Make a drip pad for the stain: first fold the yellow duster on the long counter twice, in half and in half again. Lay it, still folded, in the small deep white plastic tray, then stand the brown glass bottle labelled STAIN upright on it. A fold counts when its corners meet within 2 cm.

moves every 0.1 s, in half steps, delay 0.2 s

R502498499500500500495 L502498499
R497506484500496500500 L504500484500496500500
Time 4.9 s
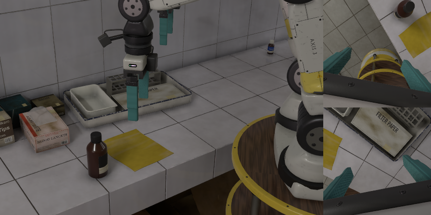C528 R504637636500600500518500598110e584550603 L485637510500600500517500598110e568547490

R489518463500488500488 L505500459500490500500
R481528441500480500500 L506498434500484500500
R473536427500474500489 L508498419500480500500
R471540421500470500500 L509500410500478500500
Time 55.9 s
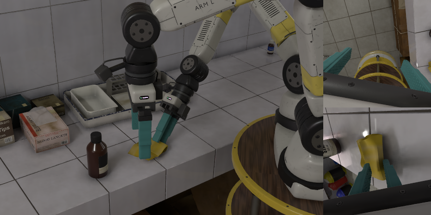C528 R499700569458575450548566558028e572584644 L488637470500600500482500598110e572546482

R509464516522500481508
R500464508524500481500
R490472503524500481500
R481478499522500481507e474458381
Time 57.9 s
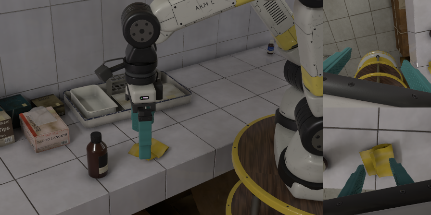C528 R486688565500600500564500577032e553562574 L488637470500600500482500598110e572546482

R502562464
R503560482
R503550497498500501500
R504536501
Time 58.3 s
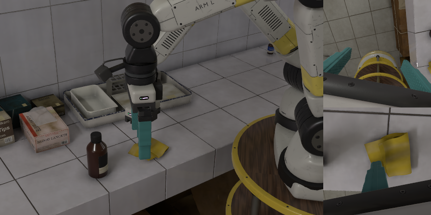C528 R486702557500600500564500577000e545569568 L488637470500600500482500598110e572546482

R503518503
R502504501
hold
hold
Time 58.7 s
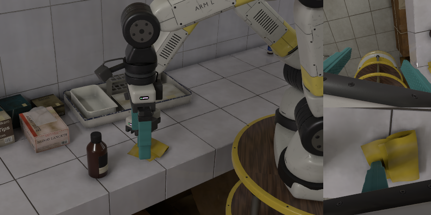C528 R486707557500600500564500577000e543571568 L488637470500600500482500598110e573546482

R502500501
R502502501
R502502501502500499500
R502502501
hold
R502504501
R502504501500500500512
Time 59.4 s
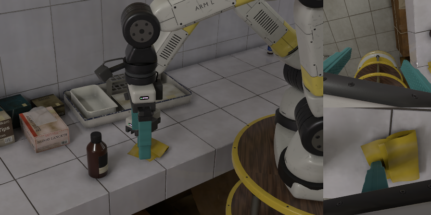C528 R486707557500600500564500577000e543571567 L488637470500600500482500598110e572546482

R505504503
R506502507500500500522
R509502510
R510504512500500500526
R512502511
R512502511500500500510
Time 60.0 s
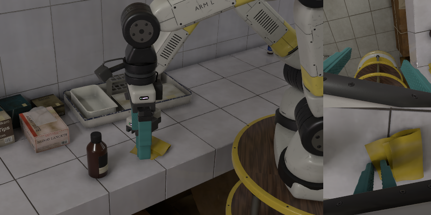C528 R487707558500600501563500577032e543571568 L488637470500600500482500598110e572546482

R510502512
R510504512498500501511
R510504512
R512504511499502498510
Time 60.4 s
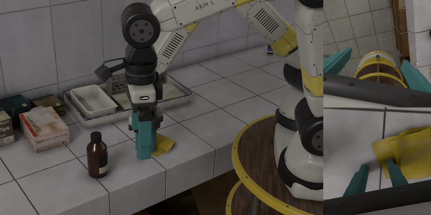C528 R489707560500600501563500577051e544570569 L488637470500600500482500598110e572546482

R512504511
R512504511500500500510
R512504511
R511504509498500501510
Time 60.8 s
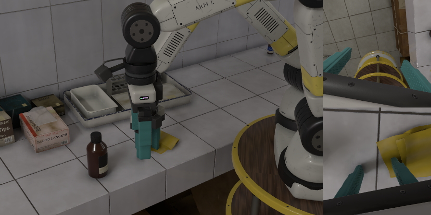C528 R490707562501600501564499577071e544569570 L488637470500600500482500598110e572546482

R511504509
R512504511498500501510
R510504512
R510504512499500502511
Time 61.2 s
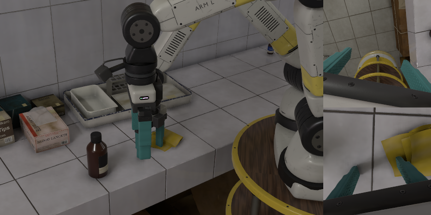C528 R492707564501600501564499577091e545569572 L488637470500600500482500598110e572546482

R510504512
R511504509498500501508
R511504509
R511504509
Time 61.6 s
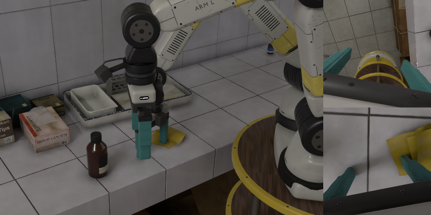C528 R493707566500600501563499577110e546568573 L488637470500600500482500598110e572546482

R509504510
R509504508
hold
hold
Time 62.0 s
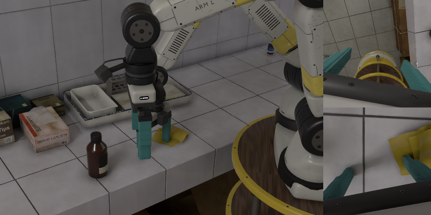C528 R495707568500600501563499577110e547567573 L488637470500600500482500598110e572546482

hold
R502492501500500500500
R502486501498500501490
R502482499
R505482503498502501465
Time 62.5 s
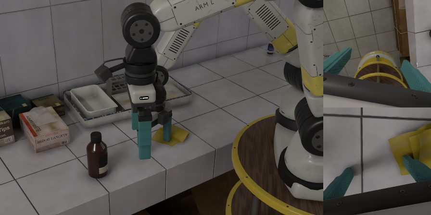C528 R495706568501600501563499577110e547566574 L488637470500600500482500598110e572546482

R510486507502500499500
R517494514505500496460
R520498517507500494460
R520498519507500494460
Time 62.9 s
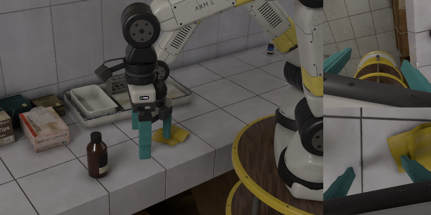C528 R497703569501600501564498577080e550565574 L488637470500600500482500598110e572546482

R520498519505500496474
R520498517505500496469
R520498517507500494500
R520498517507500494500
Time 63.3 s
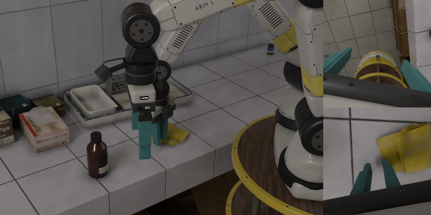C528 R501703573505600506564492577004e550564573 L488637470500600500482500598110e572546482

R521498517507502496500
R520500517505502496500
R512506513503500497500
R508512506
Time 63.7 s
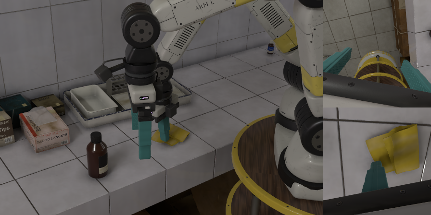C528 R505703576509599510564486576000e551564571 L488637470500600500482500598110e572546482

R505514503502500499500
R503512503502500499500
R503510503
R502508501501500498500
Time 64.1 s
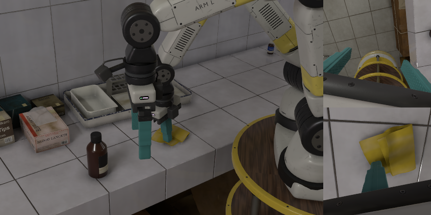C528 R506705578510599512563484576000e549565570 L488637470500600500482500598110e572546482

R504504501
R502502501500500500500
R502504501
hold
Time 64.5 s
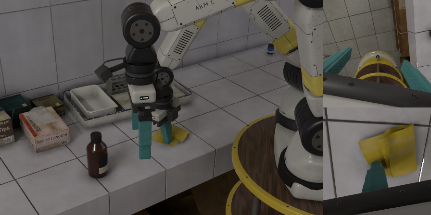C528 R506706578511599513563483576000e548566570 L488637470500600500482500598110e572546482

hold
hold
R502502501502498499512
R506502507
R511502509500500500524
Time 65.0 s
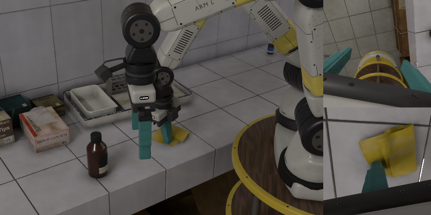C528 R506706578511598514562483576000e548566570 L488637470500600500482500598110e572546482

R512502513499502502500
R512504511495500504520
R512504513493500504500
R512504511493500506512
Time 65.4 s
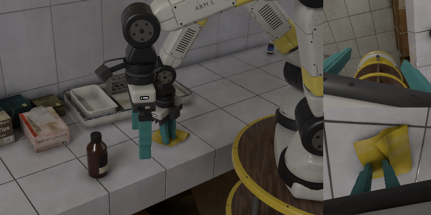C528 R508706580510599512563485576036e550565572 L488637470500600500482500598110e572546482

R514504513495500506500
R512504511495500504512
R512502513
R512502511498500501500
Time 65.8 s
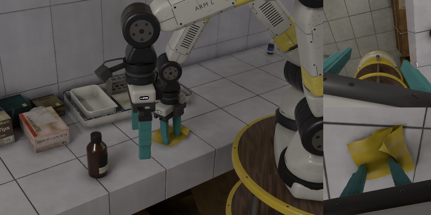C528 R510706583505600506563492577060e552563577 L488637470500600500482500598110e572546482

R509502508500500500497
R506502505500500500500
R503500503500500500509
R502500501
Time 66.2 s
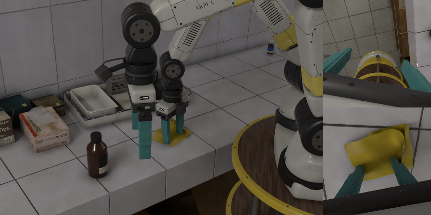C528 R511706584505600505563493577060e553562579 L488637470500600500482500598110e572546482

hold
hold
hold
hold
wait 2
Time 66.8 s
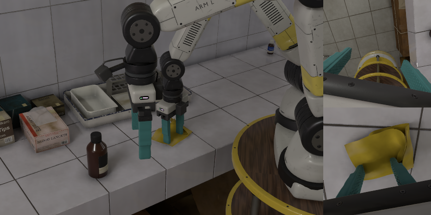C528 R511706584505600505564493577057e553562579 L488637470500600500482500598110e572546482

hold
hold
R502500501502500499513
R506502505
R507502509500500500512
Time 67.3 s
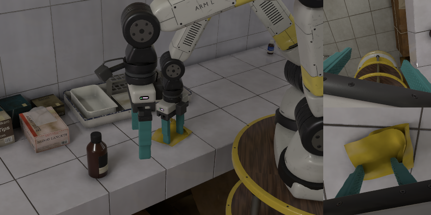C528 R511706584505600506564493577072e553562579 L488637470500600500482500598110e572546482

R510502512
R512502513501500502512
R514502513
R512502511500500500514
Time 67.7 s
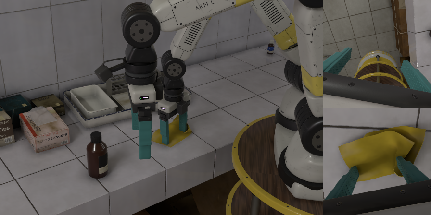C528 R512706586504600505564494577096e554561581 L488637470500600500482500598110e572546482

R512502513
R512502513500500500500
R511502509
R506502505
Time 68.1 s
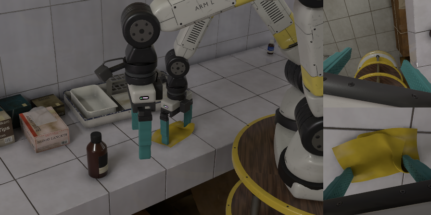C528 R514706588503600504564495577110e555561583 L488637470500600500482500598110e572546482

hold
hold
R499488504499500498497
R496476509499500498490
R490472515498500501490
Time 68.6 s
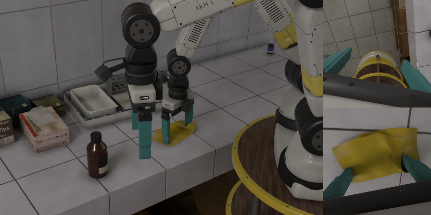C528 R515705589503600503564495577110e556560584 L488637470500600500482500598110e572546482

R487478518497500503468
R491496519
R496514516499500502500
R498524509
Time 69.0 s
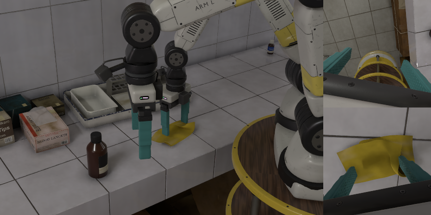C528 R512701592502600502564497577078e558559587 L488637470500600500482500598110e572546482

R501524504
R502514499
hold
hold
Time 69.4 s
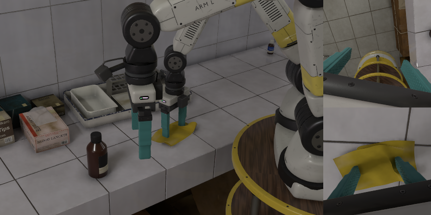C528 R512706594501600501564498577078e555562588 L488637470500600500482500598110e572546482

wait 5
R500500500
hold
R502500499
hold
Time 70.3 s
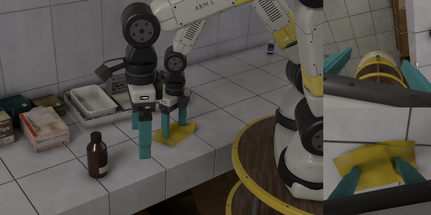C528 R511706593501600501564498577078e555562588 L488637470500600500482500598110e572546482

R502500499498500501500
R502502499
R502504501499502502500
hold
hold
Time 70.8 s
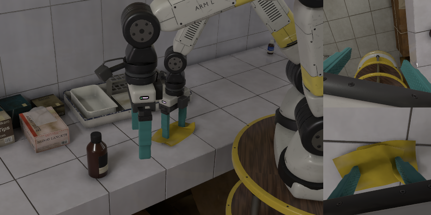C528 R511706593500600500564500577078e555562589 L488637470500600500482500598110e572546482

hold
R503504503500500500508
R506504505
R509504508500500500516
R509504510
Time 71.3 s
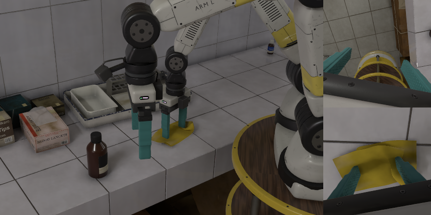C528 R512707594500600500564501577078e555562590 L488637470500600500482500598110e572546482

R511504509501500498524
R509504508
R509504508500500500508
R511504509
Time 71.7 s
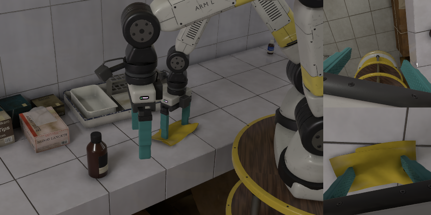C528 R513707595500600500564500577102e556561591 L488637470500600500482500598110e572546482

R510504507
hold
R505504503
hold
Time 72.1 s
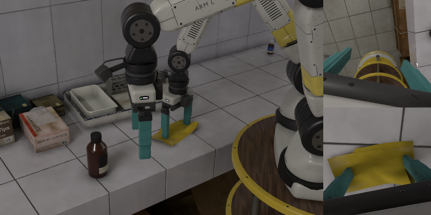C528 R514707596499600500564501577110e557561592 L488637470500600500482500598110e572546482

hold
R502474501501500498500
R498448501501498498500
R489432499
R482428497
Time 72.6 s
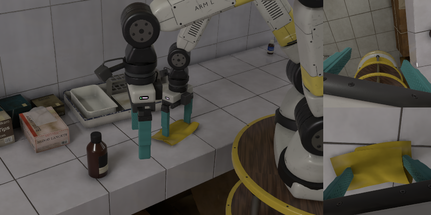C528 R513701596500600500564500577110e560558591 L488637470500600500482500598110e572546482

R480436495
R484452496
R491474498
hold
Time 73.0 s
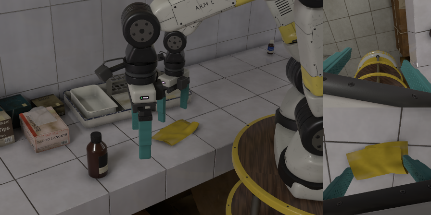C528 R509688595500600500564499577110e568554590 L488637470500600500482500598110e572546482

hold
hold
L504506515504510505500
L507516531509518508500
L508522541509524510500
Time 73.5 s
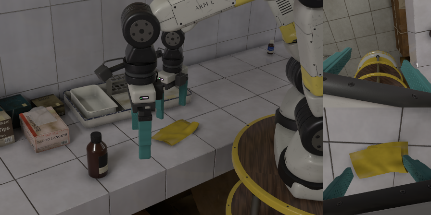C528 R509687595501600500564499577110e568554590 L488638471500600501483499599110e573546482

L508524548512528511500
L509526552514530513500
L510528555515530515500
L510528555515532515500
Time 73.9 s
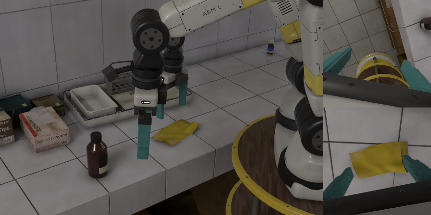C528 R509687595501600500564499577110e568554590 L489643480493599509503491600110e577545482

L510526555514532513500
L508526556514530513500
L510528555515530515500
L512528555515532515500
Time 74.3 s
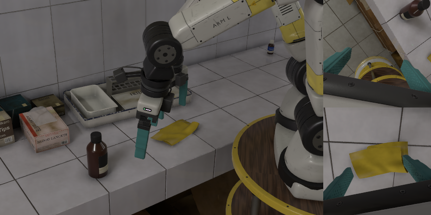C528 R509687595501600500564499577110e568554590 L491650494487596524531481593110e579545482

L512526555514532513500
L510526555514532513500
L510526555515532515500
L512526557515532515500
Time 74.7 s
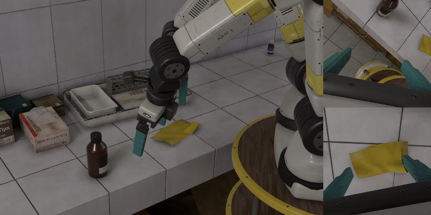C528 R509687595501600500564499577110e568554590 L493656505485592536552476582110e577545482

L514528554514530513500
L514526554514530513500
L513526552515532515500
L511526551515532515500
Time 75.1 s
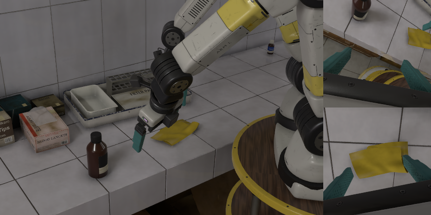C528 R509687595501600500564499577110e568554590 L495662517486586549572475565110e571547481

L510528549514532513500
L510528549514532513500
L508534550515532515500
L508546558515532515500
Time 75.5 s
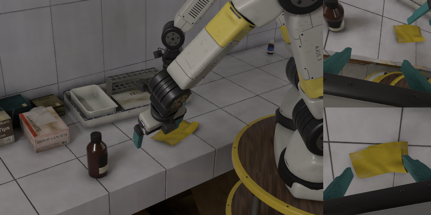C528 R509687595501600500564499577110e568554590 L497668528491579561588477542110e561551480

L506558565515530515500
L504564563515530515500
L502564558512532513500
L502562556512532513500
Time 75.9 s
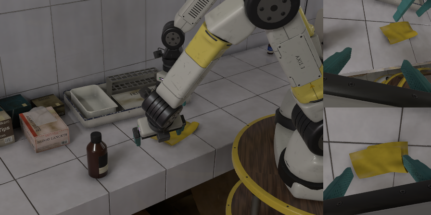C528 R509687595501600500564499577110e568554590 L498680542499571570597484518110e544561478

L502562556515530515500
L502558549514526513500
L502550543512524511500
L502540535509520510500e454554513
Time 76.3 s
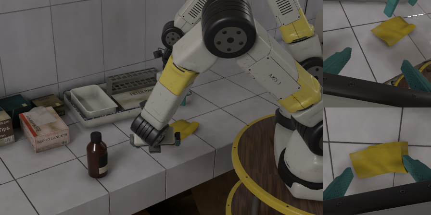C528 R509687595501600500564499577110e568554590 L498696555511563577599494490110e527577476

L501530525506514507500e467540516
L502516514503508503500e481524507
hold
hold
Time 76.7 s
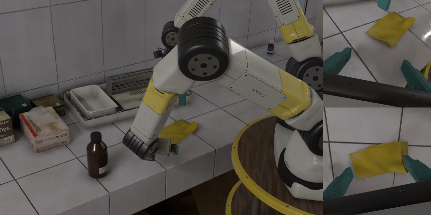C528 R509687595501600500564499577110e568554590 L497702561517560578598500479110e520586478

hold
R509496510500492500491
R518492520500482500478
R527488528500474500500
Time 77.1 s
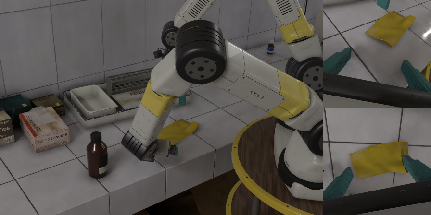C528 R510687596501600500562499579110e569553590 L497702561517560578598500478110e520586478

R530486533500470500463 L502498501498500501493
R531486537500468500500 L500496506491504505500
R533486536500466500480 L497494511483508507481
R534486538500466500500 L494492516477510509500
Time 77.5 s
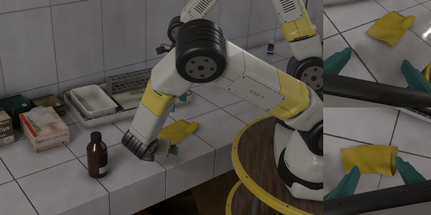C528 R515684603500600500543499590073e575551594 L497702562517562576597501477110e520584480

R533486536500466500489 L495490518474512512469
R530488533500470500500 L493490521472514512500
R527488530500474500493 L493490521470514513488
R521490523499480498500 L491488519468514513500
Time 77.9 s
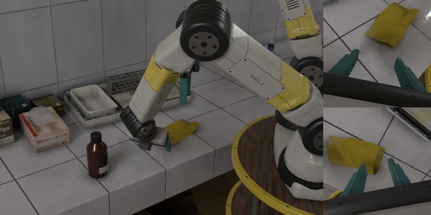C528 R522681611500600500519500598047e582549598 L496701565519576562595503468079e525576494

R517492516499478498500 L493488519468514513488
R509496508500452500500 L495490518468516513500
R505498503500424500500 L497492518468516513490
R502500499500412500500 L499494519471514515500
